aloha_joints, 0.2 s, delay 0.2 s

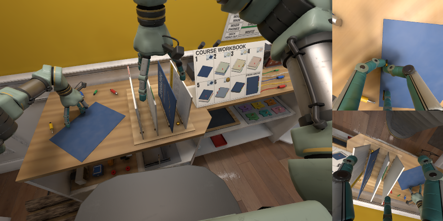R joints 111 17 -84 95 -113 125 127, 451 -31 333, 0 0 -100, 0 100 0, 142, tips 0 -82 147, 71 41 147, -71 41 147. L joints 78 33 -88 46 -120 90 -106, 647 356 20, 6 -4 -100, -4 -100 3, 60, tips 0 -4 139, 13 -7 147, -83 -48 140. Torso joints 355. Base. Head -9 49. Camera 105 -10 586, 65 -10 -75, -15 -99 0
[1.358, 0.584, -1.532, 0.799, -2.088, 1.575, -1.858, 0.42, 0.000, -0.004, 0.139, 0.013, -0.007, 0.147, -0.083, -0.048, 0.140, 1.940, 0.298, -1.459, 1.652, -1.964, 2.182, 2.216, 1.00, 0.000, -0.082, 0.147, 0.071, 0.041, 0.147, -0.071, 0.041, 0.147, 0.355, 0.000, 0.000, 0.000, -0.148, 0.850]

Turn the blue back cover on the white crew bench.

[1.360, 0.585, -1.534, 0.797, -2.088, 1.582, -1.852, 0.40, 0.000, 0.024, 0.145, 0.032, -0.019, 0.147, -0.046, -0.026, 0.149, 1.939, 0.298, -1.459, 1.651, -1.964, 2.182, 2.216, 1.00, 0.000, -0.082, 0.147, 0.071, 0.041, 0.147, -0.071, 0.041, 0.147, 0.355, 0.000, 0.000, 0.000, -0.148, 0.850]
